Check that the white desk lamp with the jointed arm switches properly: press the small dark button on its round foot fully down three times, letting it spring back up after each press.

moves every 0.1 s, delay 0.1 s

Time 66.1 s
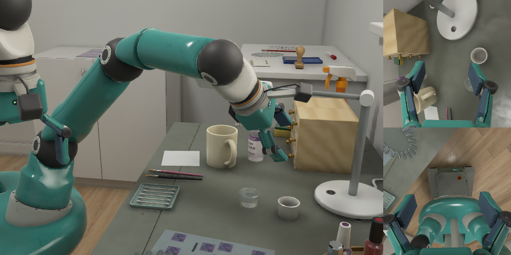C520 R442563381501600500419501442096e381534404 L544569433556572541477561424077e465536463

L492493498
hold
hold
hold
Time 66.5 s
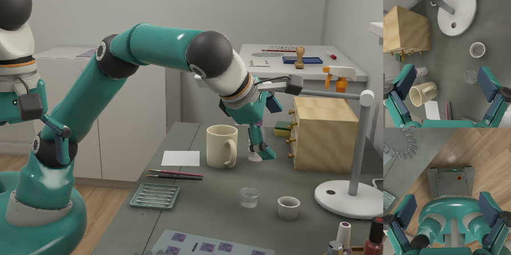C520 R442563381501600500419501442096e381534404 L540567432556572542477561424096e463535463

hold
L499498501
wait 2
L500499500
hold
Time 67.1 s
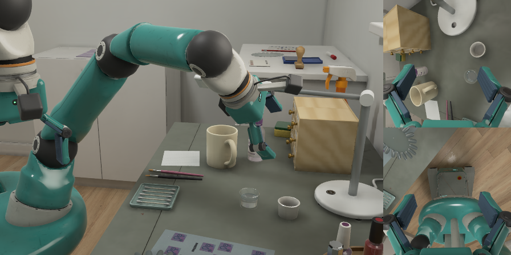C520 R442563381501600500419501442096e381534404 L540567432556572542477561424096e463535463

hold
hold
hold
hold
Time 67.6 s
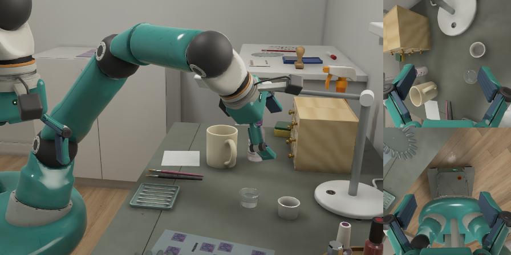C520 R442563381501600500419501442096e381534404 L540567432556572542477561424096e463535463

done
